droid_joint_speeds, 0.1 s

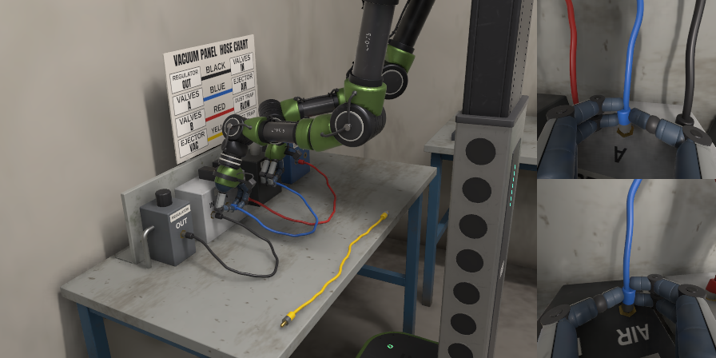R joints -35 16 66 -27 -91 -58, 495 29 865, 8 21 -97, -13 97 20, 6, tips 0 -11 126, 12 11 130, -12 14 131. L joints -2 2 84 -28 -79 -89, 494 230 866, 8 -22 -97, 13 97 -20, 6, tips 0 10 126, 12 -11 130, -12 -14 131. Torso joints 788. Base. Camera -306 1271 1469, 51 -78 -37, -85 -53 -6

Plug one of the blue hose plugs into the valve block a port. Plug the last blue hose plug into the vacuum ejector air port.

[0.04, 0.06, -0.08, -0.01, 0.03, -0.03, 1.00, 0.000, 0.000, 0.000, 0.000, 0.000, 0.000, 0.000, 0.000, 0.000, 0.02, 0.08, -0.08, 0.00, 0.01, -0.02, 1.00, 0.000, 0.000, 0.000, 0.000, 0.000, 0.000, 0.000, 0.000, 0.000, 0.000, 0.000, 0.000, 0.00]
